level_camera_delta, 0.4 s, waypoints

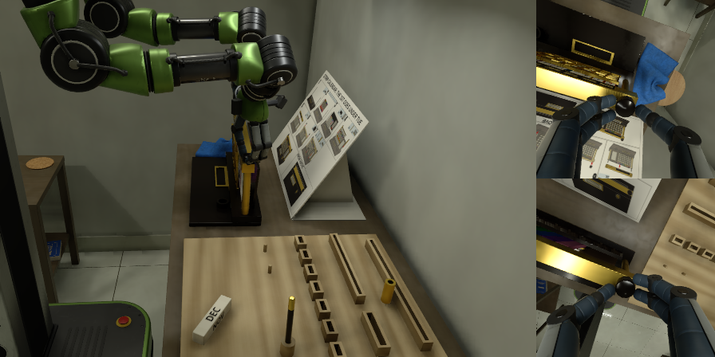R -10 438 909, 1 100 0, 59 0 -81, 23, tips 0 -23 144, 12 18 146, -12 17 146. L -48 438 1228, 0 100 0, -34 0 94, 25, tips 0 22 145, 12 -21 146, -12 -20 146. Base. Camera 1423, 4 48 88, 100 -7 0

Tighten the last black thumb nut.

R499500500500492501499t500501500i500499500m500499500 L498499499500493501501t500499500i500501500m500500500 B500500500
